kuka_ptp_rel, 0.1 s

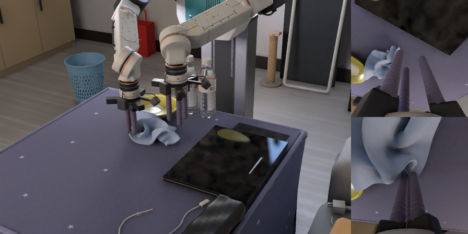R joints 94 -9 53 34 99 86 -141, 760 47 700, 0 0 -100, 46 89 0, 9. L joints 106 25 57 58 -37 -92 3, 772 237 794, 0 0 -100, 77 64 0, 40. Torso joints 581. Camera 1870 901 1460, -76 -46 -46, -51 86 -4

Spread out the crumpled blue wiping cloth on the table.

R: PTP_REL {A1 1.92, A2 2.24, A3 0.29, A4 3.49, A5 -0.16, A6 -0.16, A7 -1.18}
R: GRIP(4.3)
L: PTP_REL {A1 -0.05, A2 -0.04, A3 0.00, A4 -0.10, A5 0.02, A6 -0.02, A7 -0.03}
